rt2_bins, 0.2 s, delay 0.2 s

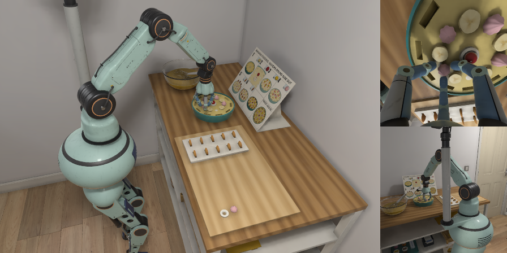R 507 182 59, 0 0 -100, 73 -68 0, 34, tips 0 -25 146, 22 12 146, -21 12 147. Base. Camera 104 -980 921, 21 74 -63, 96 -27 0

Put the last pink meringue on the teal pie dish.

0 126 122 143 128 128 127 194 128 128 128 128 128 128 128 128 128 128 128 128
